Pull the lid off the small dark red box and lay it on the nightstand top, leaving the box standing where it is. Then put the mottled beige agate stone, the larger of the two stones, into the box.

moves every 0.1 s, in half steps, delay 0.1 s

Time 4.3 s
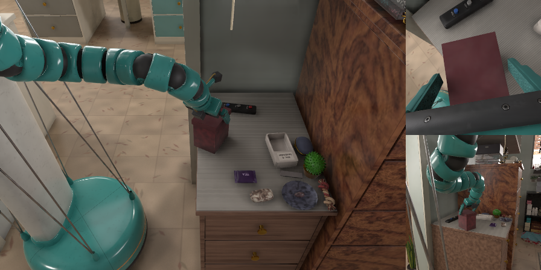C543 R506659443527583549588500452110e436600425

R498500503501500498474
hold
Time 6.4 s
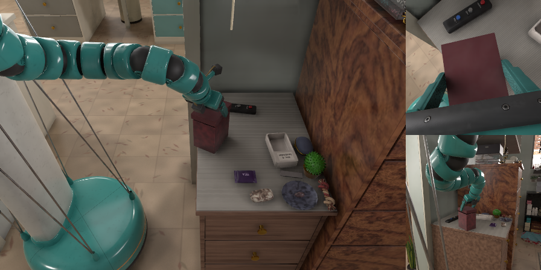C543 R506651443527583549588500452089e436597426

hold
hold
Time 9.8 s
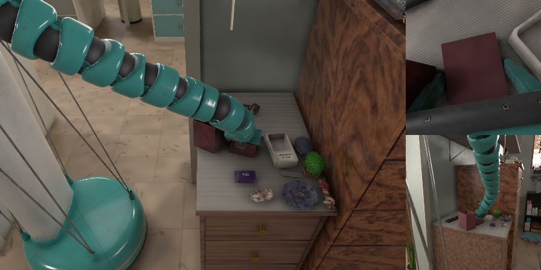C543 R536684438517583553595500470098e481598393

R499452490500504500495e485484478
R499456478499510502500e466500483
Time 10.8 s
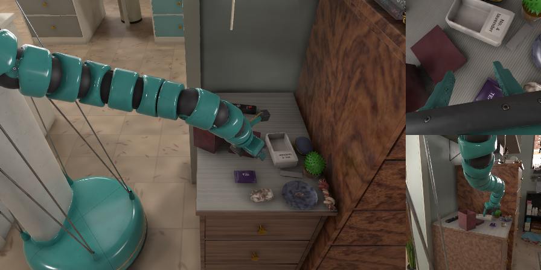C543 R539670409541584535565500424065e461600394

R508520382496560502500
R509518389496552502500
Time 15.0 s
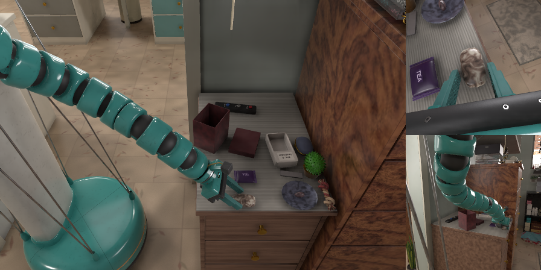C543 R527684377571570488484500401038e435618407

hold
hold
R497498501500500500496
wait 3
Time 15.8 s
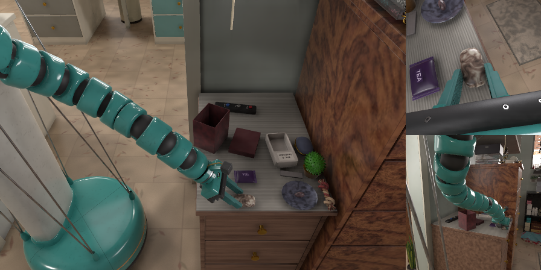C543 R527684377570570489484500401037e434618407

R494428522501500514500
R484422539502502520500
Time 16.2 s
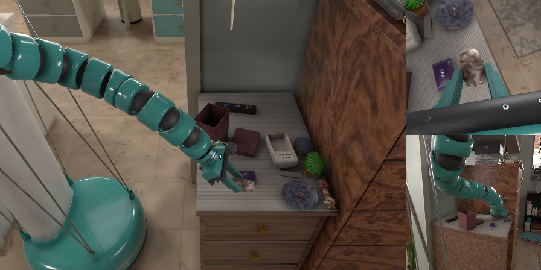C543 R525669383562577490483500401037e437607415

R474438580504506528500e510438550
R473442574504506528500e507466536
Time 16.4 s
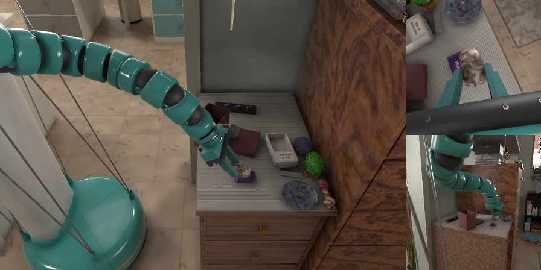C543 R522663392554584490481500402037e439598421

R474440577504506528500e510482531
R470438587506506529500e515486530
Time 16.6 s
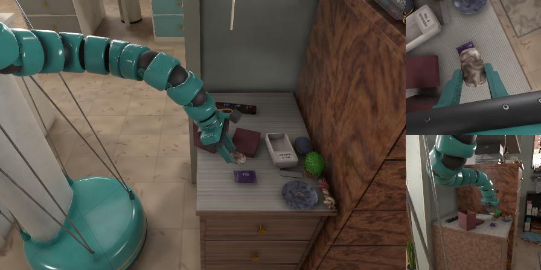C543 R519657399545589491480500402037e439594426

R470438591506506529500e523476532
R467442592505506531500
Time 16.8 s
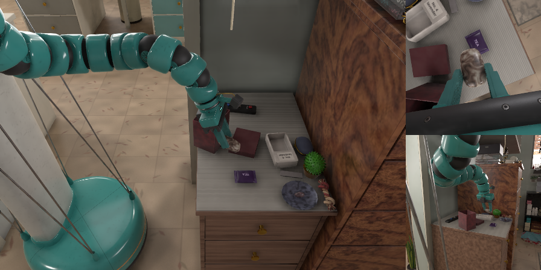C543 R516651408536593492477500403037e440593429

R464456593507506532500
R463468594510506531500
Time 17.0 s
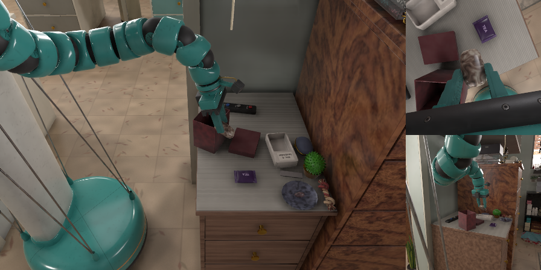C543 R514646415528596493476499403037e442589433

R465484595509504528500
R467498592508504526500
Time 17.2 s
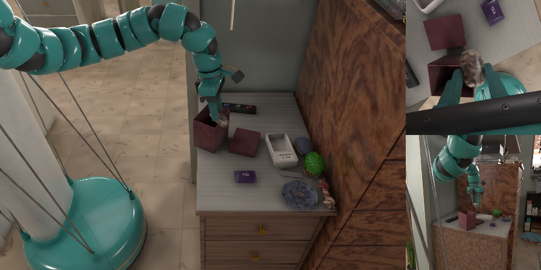C543 R509643427514599496474500404037e445585436

R474506577506504522500
R483504557505502515500
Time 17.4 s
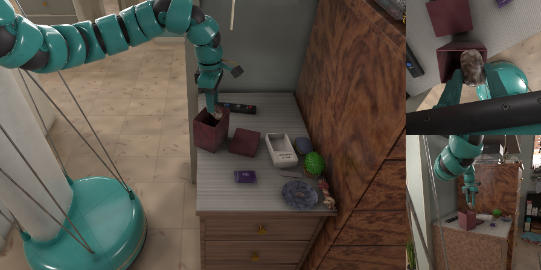C543 R506644436505600498472499404037e447582438

R492500534505502507500
Re507508500
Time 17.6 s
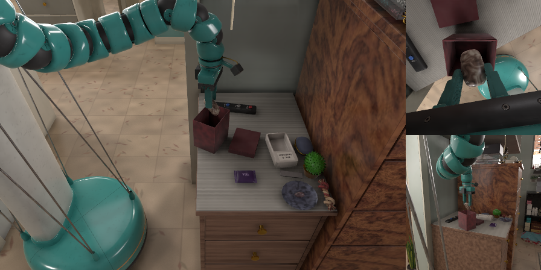C543 R505644442501600499472499404037e449581438

hold
hold
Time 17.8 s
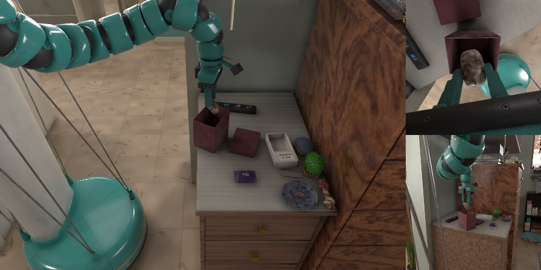C543 R505644442500600500471500404037e450582438

R497500501
hold
hold
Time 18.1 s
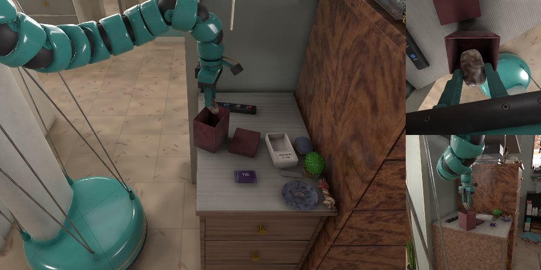C543 R505644442500600500471500404037e450582438

R499514502
R499538502500502500500
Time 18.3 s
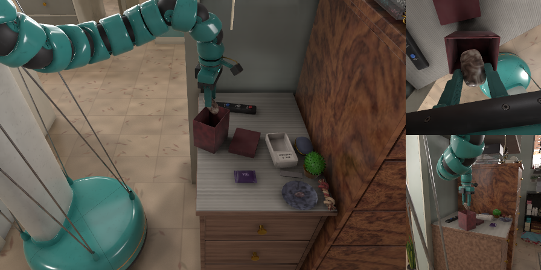C543 R505644442500600500471500404037e450582438

R499562502
R499576502
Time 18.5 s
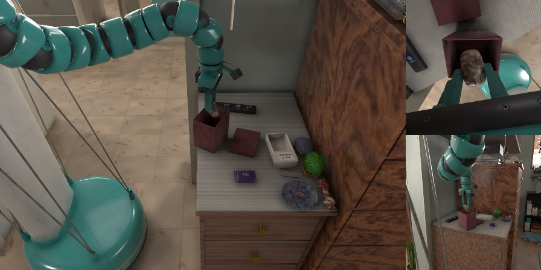C543 R505650442500600500470500405037e450584437

R501584503
R500584500
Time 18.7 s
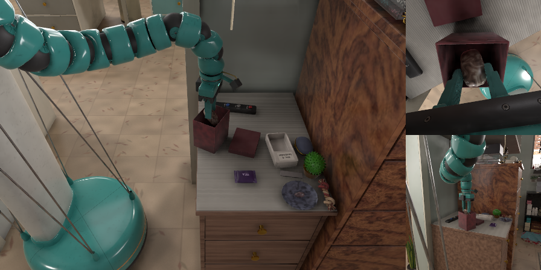C543 R505658443499600499470499405037e451589435

R499574502501500498500
R498560503
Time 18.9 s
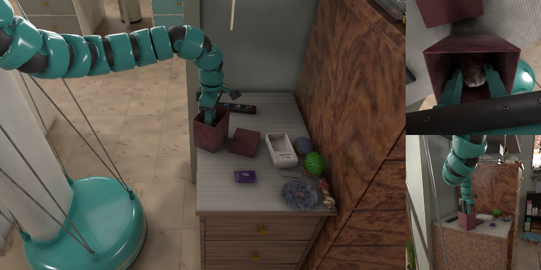C543 R505668442499600499470499405037e452593432

R498546503
R498532499
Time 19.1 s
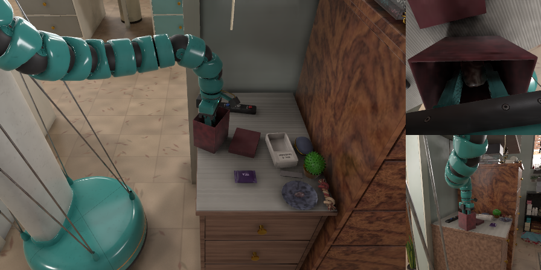C543 R505674443499600499470499405037e452596430

R497518501
hold
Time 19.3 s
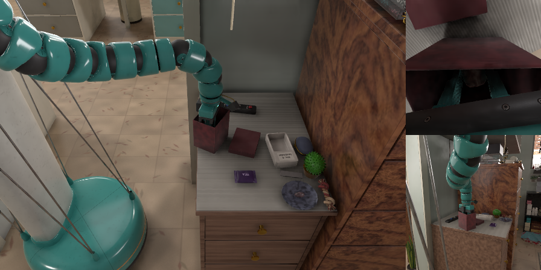C543 R505677442500600500470500405037e453598429

hold
hold
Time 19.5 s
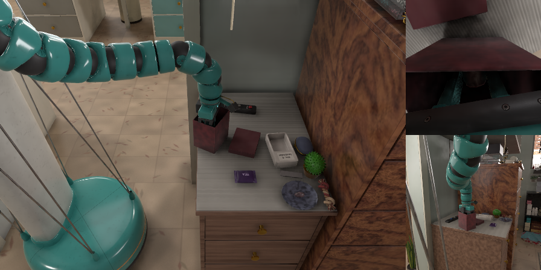C543 R505677442500600500470500405037e452599429

R499500502500500500514
R499500502500500500511
hold
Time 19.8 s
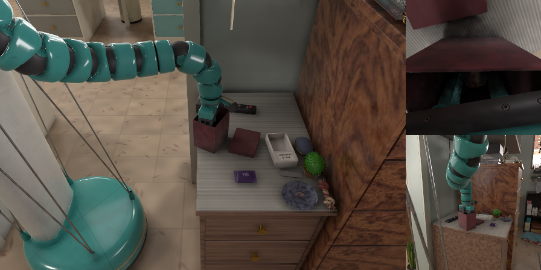C543 R505677443500600500470500405037e453599429

R498498499
hold
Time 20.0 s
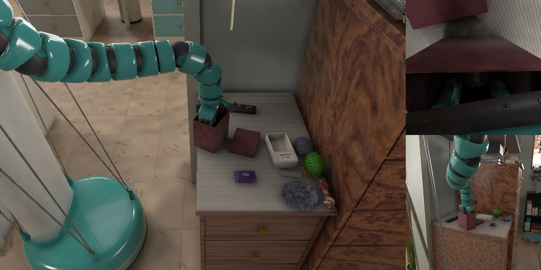C543 R505677443500600500470500405048e453599429

hold
R499492502
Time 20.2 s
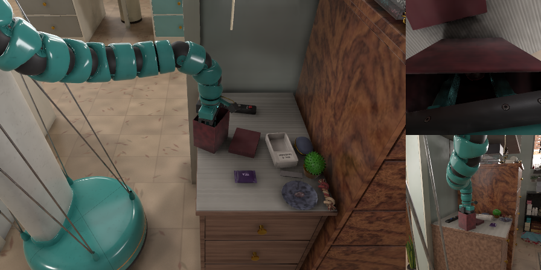C543 R505677442500600500470500405048e453599428

R500474500
R500454500
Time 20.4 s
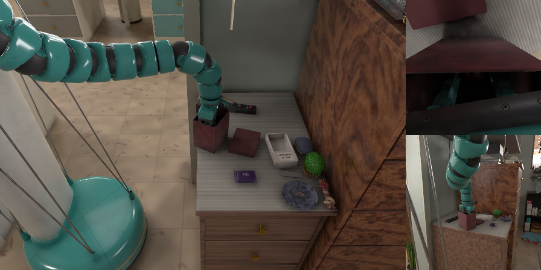C543 R505677442500600500470500405048e452599429

R501432498
R502414497498500499508
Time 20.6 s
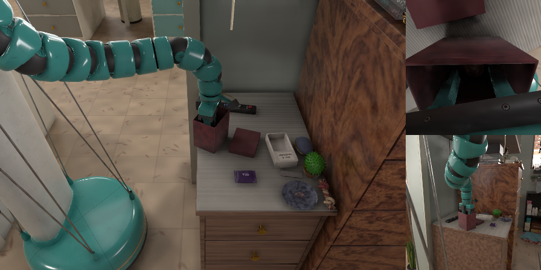C543 R505672442500600500470500405048e451597430

R502406501
R501404505499500502540
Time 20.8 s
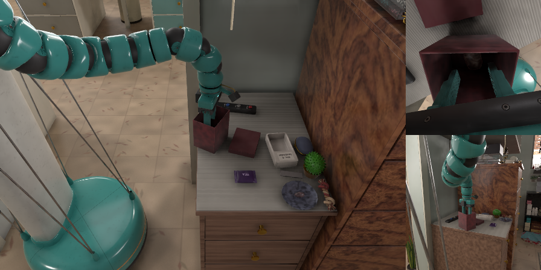C543 R505664442501600500470501405048e450593433

R501410505499500502540e508446521
R499424502499500502540
